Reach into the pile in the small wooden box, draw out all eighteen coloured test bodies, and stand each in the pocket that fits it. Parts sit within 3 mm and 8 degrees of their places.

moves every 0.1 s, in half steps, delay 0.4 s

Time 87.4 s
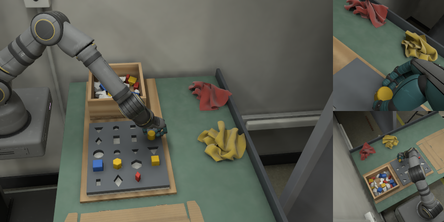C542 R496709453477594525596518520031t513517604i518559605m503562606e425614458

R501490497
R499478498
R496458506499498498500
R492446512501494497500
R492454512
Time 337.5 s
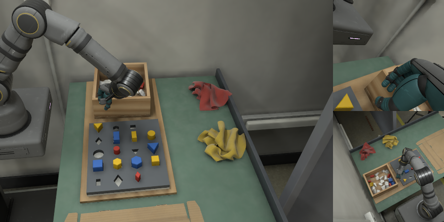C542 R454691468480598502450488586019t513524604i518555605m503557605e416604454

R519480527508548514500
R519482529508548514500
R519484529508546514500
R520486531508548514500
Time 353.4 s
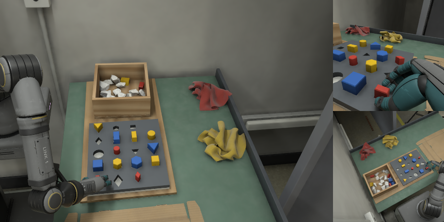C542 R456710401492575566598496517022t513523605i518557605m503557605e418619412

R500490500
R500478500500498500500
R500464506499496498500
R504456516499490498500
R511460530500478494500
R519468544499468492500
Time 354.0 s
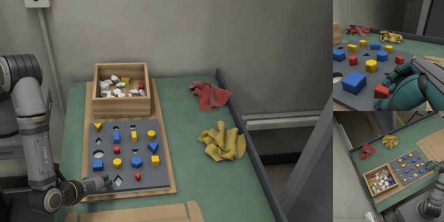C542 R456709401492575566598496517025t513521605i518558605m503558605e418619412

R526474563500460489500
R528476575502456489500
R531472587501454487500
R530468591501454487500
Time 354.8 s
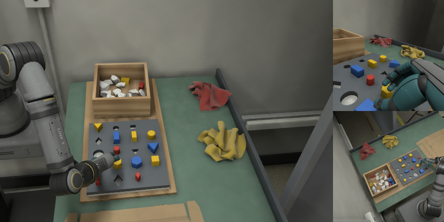C542 R460699414479576561589488545025t513521605i518558605m503558605e418614418

R523464613499454485500
R521468612498454484500
R515472612496456484500
R513476615496456484500
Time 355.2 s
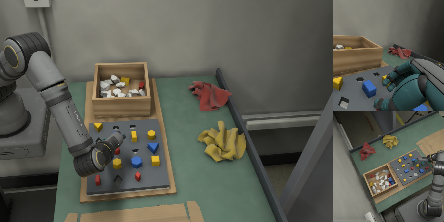C542 R464694429469578555574483565025t513521605i518558605m503558605e420612424

R511480620494456483500e497486542
R510484622493456481500
R507486619492458479500
R501490617492458479500
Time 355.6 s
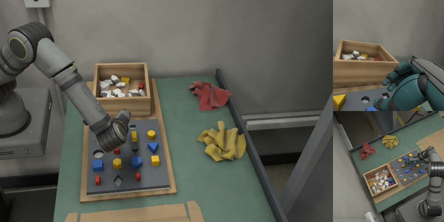C542 R467690446464581546554479581025t513521605i518558605m503558605e420610432

R498494614493458477500
R498500614493458475500
R499504616495460474500
R501510615492460473500
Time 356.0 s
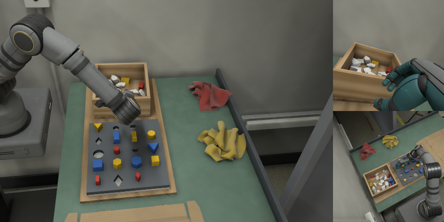C542 R468688464462586534532478592025t513521605i518558605m503558605e420608438

R499516616494462472500
R500520613494462472500
R498524614495462470500
R500526613497462469500
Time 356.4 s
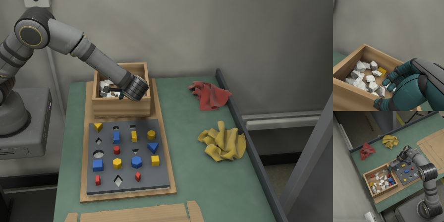C542 R468688482468592522508479597025t513521605i518558605m503558605e420607445

R500526613498462467500
R499530610499464468500
R499538599499468470500
R499548582499474475500
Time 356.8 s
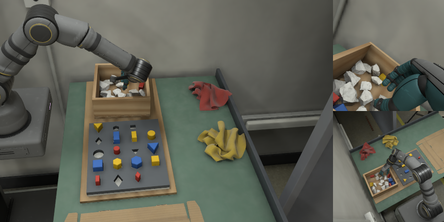C542 R469691499478597513484483597025t513521605i518558605m503558605e421609453

R500550556500482483500
R499546532
R499532513
hold
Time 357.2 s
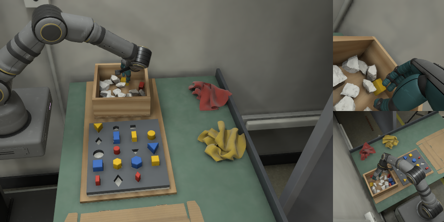C542 R469697516492599509464488592025t513521605i518558605m503558605e423612461

R500506500
hold
hold
hold
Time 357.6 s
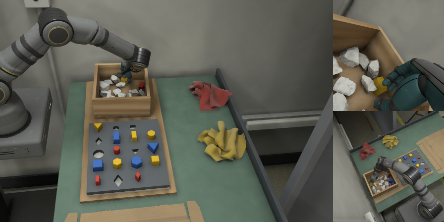C542 R469703521497600509458491590025t513521605i518558605m503558605e426617465

hold
hold
R501498497
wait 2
Rt504501500i500504501m500501500
Rt523511498i501520500m500511503
Rt539528488i503543492m500535502
Rt540544474i504551481m500558489
Rt520552464i503539480m500555480
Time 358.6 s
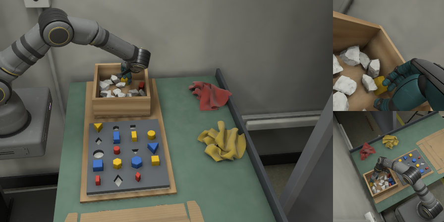C542 R469704521497600509458491590025t513521605i518558605m503558605e426617465

Rt498544466m501536479
R499498503t488527480i501508493m500525482
Rt490511493i500502499m499508495
Rt497498505i501496504m499487508
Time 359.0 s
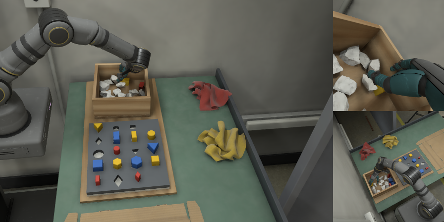C542 R469704521497600509458491590037t556551590i521604596m504598606e426617465

Rt493491511i502486511m499439508
Rt486485514i502482513m500415477
Rt480484510i501481512m501432450
Rt484489505
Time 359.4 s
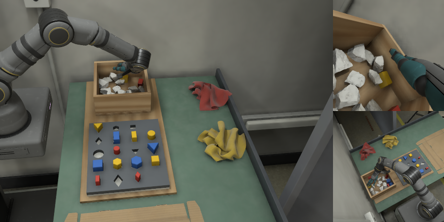C542 R469704521497600509458491590020t550585564i522617586m505620595e426617465

hold
Ri500497501m500501493
Rt500498500
R500502504
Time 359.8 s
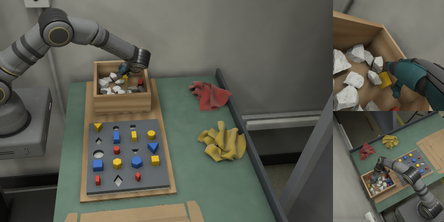C542 R469704521497600509458491590000t533570578i524597600m505534568e426617465

R496506512t500498500e504504499
R492510524
R488514530
R488520530501502497500
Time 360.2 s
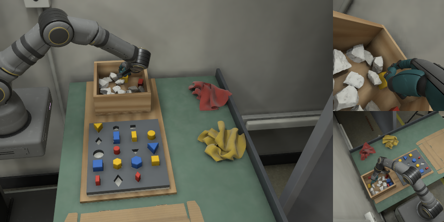C542 R469704521497600509458491590000t527567579i524592602m505534554e426617465

R488524526
R492528518
R493526511500500500500
R497520508
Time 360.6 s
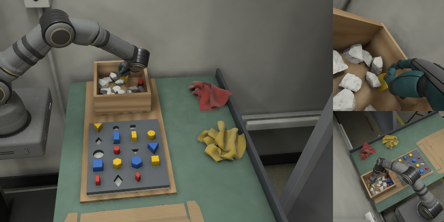C542 R468705524497600509458491590000t527565579i524592602m505534554e427618466

hold
hold
hold
R499500498
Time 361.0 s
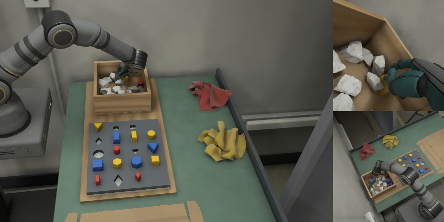C542 R467709528498600509458491590000t527565579i524592602m505534554e427620467

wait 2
R499502498
R499506498
R497510499
R497512499
R499514498
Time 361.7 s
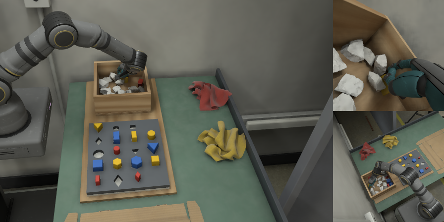C542 R466711528498600509458491590000t527565579i524592602m505534554e428621468

R502514499
hold
hold
hold
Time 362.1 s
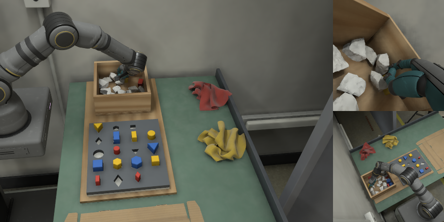C542 R466712528498600509458491590000t527565579i524592602m505534554e428621468

hold
R505502496
R511502494
R518502491
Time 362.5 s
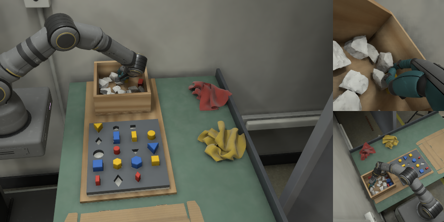C542 R466714528498600509458491590000t527565579i524592602m505534554e429622468

R522500490
R522500490
R521500492
R521500492
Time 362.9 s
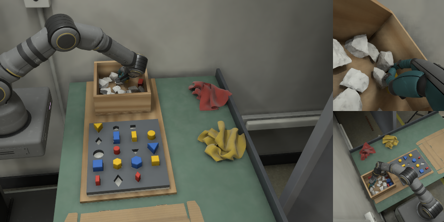C542 R467714528498600509458491590000t527565579i524592602m505534554e429623468

R519500495
R515500494
hold
hold
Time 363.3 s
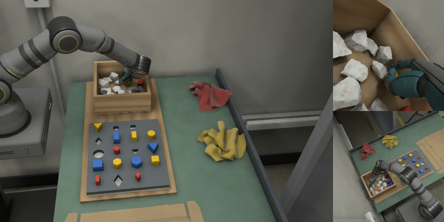C542 R470715527498600509458491590000t527565579i524592602m505534554e430625468

hold
hold
R497490499
R496480500500502500500
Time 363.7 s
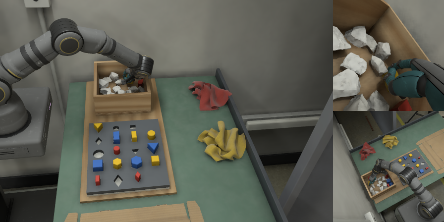C542 R472715526498600509458491590000t527565579i524592602m505534554e431626468

R492460497501510504500
R493446492502518510500
R494436489502530516500
R494436489503536520500
R494444489504540522500
R494452489504542522500
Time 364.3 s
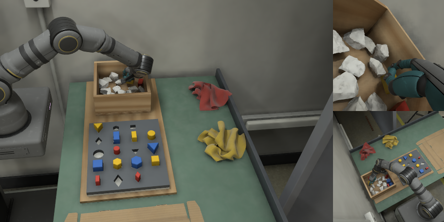C542 R472713526498600509459491591000t527565579i524592602m505534554e430624468

R496456491502542523500
R497458493502544523500
R495462493502544523500e477470479
R493466494505544524500
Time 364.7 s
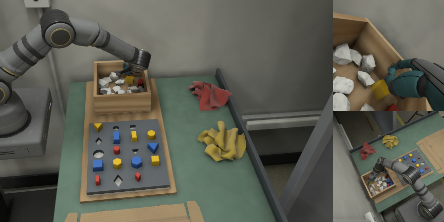C542 R471703525490599511476487596000t527565579i524592602m505534554e426617465

R493470494505542524500
R495474493505542524500
R493480494502542523500
R495484491502544523500
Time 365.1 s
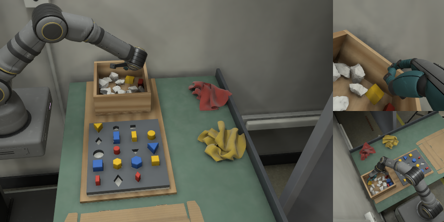C542 R470697524482597516501484599000t527565579i524592602m505534554e423612462

R493484492502544523500
R493484492504544522500
R493484494504544522500
R493486494504542522500
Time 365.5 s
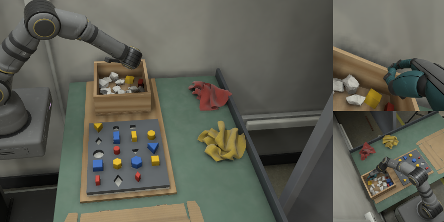C542 R468692523474594523525483595000t527565579i524592602m505534554e419608460

R496486495503538520500
R496488495503534518500
R499492496500524513500
hold
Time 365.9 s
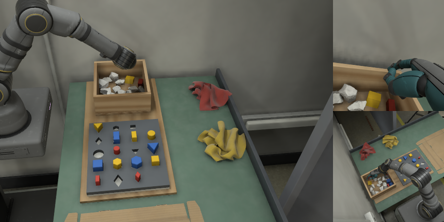C542 R467690523470590531549487586000t527565579i524592602m505534554e415604458

hold
hold
R500498500
hold
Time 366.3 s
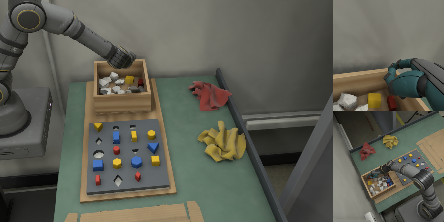C542 R466688522467586538565491575000t527565579i524592602m505534554e411602457

hold
Rt500495507i499500500m500499503
Rt497475522i497499502m500499518
Rt492451527i495498502m499522544
Rt489440520i495497502m499550547
Rt489451507
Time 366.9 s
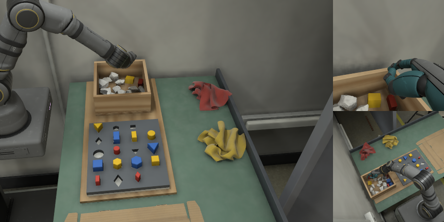C542 R466688523467586539567492574000t527565579i524592602m505534554e411601457

Rt491465498m500535510
Rt495481496m500519500
hold
hold
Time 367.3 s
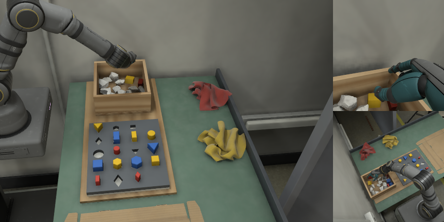C542 R466688523467586539567492574032t522525606i520591603m504549596e411601457

R500502500506506500500t499505501i500497501m500497500
R498506501511512500500t500511501i500492501m500490500
R494512502519520499500t500515501i500489501m500488500
R493518503525526497500t500512500i500487500m500489500
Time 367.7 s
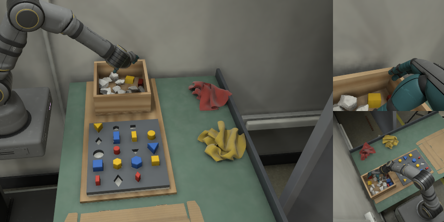C542 R466688523467586539567492574081t513492604i518590604m504588606e411601457

R493520505528532496500t500510500i500489500m500488500
R493520505526536495500t500505500i500488500m500488500
R493520505524540495500t500506500i500495500m500495500
R493520503522542496500t500505500i500495500m500495500
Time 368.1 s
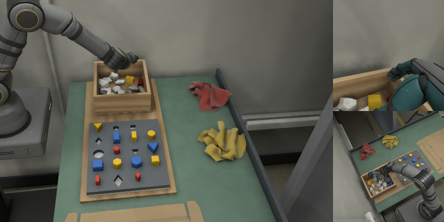C542 R466688523469584544571489570068t513500605i518582605m504581605e411601457

R494520502519544495500t500503500i500499500m500499500
R497520503516546496500t500506499i500495499m500497499
R498520505509546496500t500499500i500499500m500499500
R498522507506546498500t500505500i500496500m500497500
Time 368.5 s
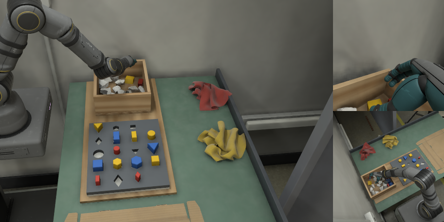C542 R465691525480577560581478554046t513510605i518568605m504568606e412602456

R499522509500546500500t500499500i500500501m499500500
R502524512497546503500t500499500
R504524511492546507500i500501500m500501500
R507524512487544511500
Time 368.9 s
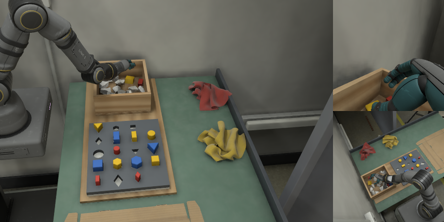C542 R465694526497571570591472532038t513515604i518565605m504566605e412602459

R509524512485542516500
R509524512482540520500
R511524511483538523500
R509524514484536525500
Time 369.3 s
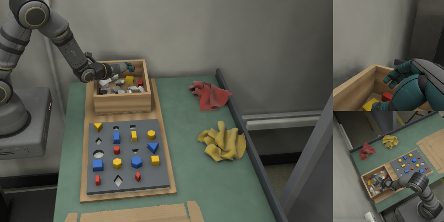C542 R465698528513572568596473509039t513514605i518565606m503566605e411603465

R509520512486530525500
R506516511489524521500
hold
hold
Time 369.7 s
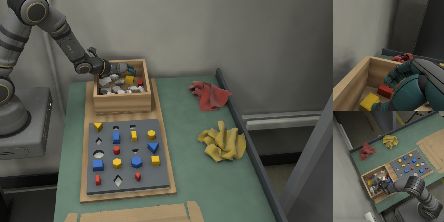C542 R467702530520579558598482490040t513513605i518565605m504566605e408604471

R502502499499504503500
hold
hold
hold
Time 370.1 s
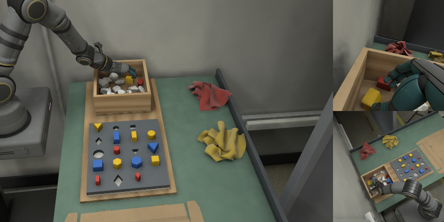C542 R468705531518585550597492477040t513513605i518565605m504566605e406605475

R505510502
R509520507500498500500
R509530514
R511534517
